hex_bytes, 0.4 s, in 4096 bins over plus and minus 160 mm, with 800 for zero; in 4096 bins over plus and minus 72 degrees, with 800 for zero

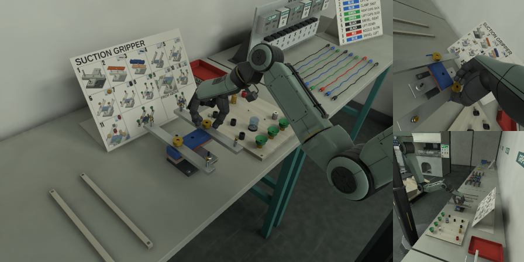R 67 561 753, -3 100 5, -96 -4 27, 33, tips 19 31 149, 31 82 150, 9 82 150, -13 48 79. Base. Camera 669, 4 62 78, 100 -6 0

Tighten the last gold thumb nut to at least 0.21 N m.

7F48097FD7E282741CCCF7FE83F8008007BB8008007BD800800800800800800800
